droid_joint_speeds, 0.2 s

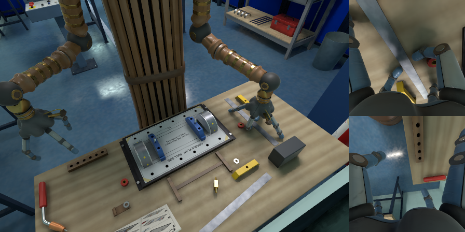R joints -21 -26 52 116 21 -99 15, 300 -520 151, 0 0 -100, 76 -64 0, 149, tips 0 -84 179, 144 0 159, 0 85 179, -146 0 158. L joints 6 -15 22 97 6 -82 96, 353 440 1, 0 0 -100, 56 -83 0, 43, tips 0 31 163, 146 0 158, 0 -31 163, -140 0 163. Torso joints 693. Base. Camera 885 -69 813, -65 11 -75, 23 97 -6

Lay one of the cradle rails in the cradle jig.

[0.00, 0.00, 0.00, 0.00, 0.00, 0.00, 0.00, 0.23, 0.000, 0.000, 0.000, 0.000, 0.000, 0.000, 0.000, 0.000, 0.000, 0.000, 0.000, 0.000, 0.00, 0.01, 0.00, -0.04, 0.00, 0.03, -0.01, 0.78, 0.000, 0.000, 0.000, 0.000, 0.000, 0.000, 0.000, 0.000, 0.000, 0.000, 0.000, 0.000, 0.000, 0.000, 0.000, 0.00]
